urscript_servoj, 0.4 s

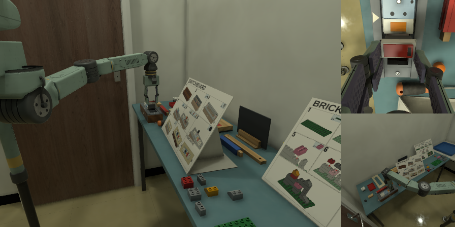R joints -70 98 89 48 84 96 110, 702 484 870, 0 0 -100, 100 2 0, 44. Torso joints 602. Base. Camera 463 -674 1184, 28 91 -32, 96 -29 -1
servoj([-1.2210, 1.7174, 1.5567, 0.8461, 1.4697, 1.6794, 1.9167])
rq_move(162)
set_torso([0.602])
set_base([0.000, 0.000, 0.0000])

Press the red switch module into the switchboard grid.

servoj([-1.2339, 1.6770, 1.5737, 0.8759, 1.4867, 1.6368, 1.9035])
rq_move(191)
